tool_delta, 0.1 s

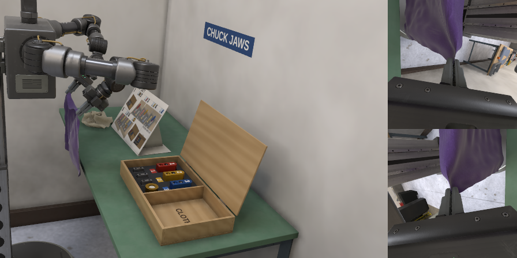R -427 598 1626, -68 72 -13, 67 68 31, 2. L -555 599 1902, -52 73 -44, -68 -67 -31, 2. Base. Camera 880, 4 35 93, 99 -12 0

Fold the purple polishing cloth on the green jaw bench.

R499507508498500499498 L498493508503500500502 B500500500
